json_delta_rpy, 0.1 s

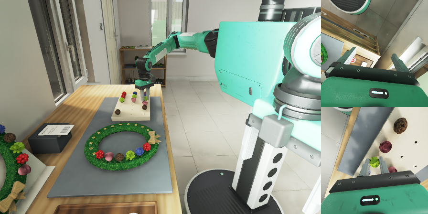R 402 -443 57, 0 0 -100, 91 42 0, 28. L 417 401 253, 0 0 -100, 0 100 0, 110. Base. Camera 677 544 485, -32 -84 -43, -94 35 1

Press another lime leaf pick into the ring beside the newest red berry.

{"right": {"position": {"x": -0.1, "y": 1.0, "z": 9.0}, "grip": 0.00}}
